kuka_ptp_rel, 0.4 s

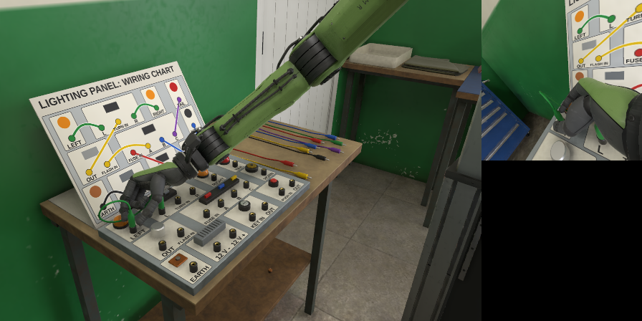R joints -12 42 55 10 116, 422 -550 873, 73 34 -59, 40 -92 -2, 10, tips 15 29 124, 15 65 125, 6 44 74, -10 40 66. Torso joints 869. Camera 708 38 1332, -63 -62 -47, -71 71 1

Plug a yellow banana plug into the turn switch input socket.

PTP_REL {A1 0.41, A2 -0.33, A3 -0.80, A4 0.50, A5 -0.42}
GRIP(9.4)
SET_torso({t1 30.7})
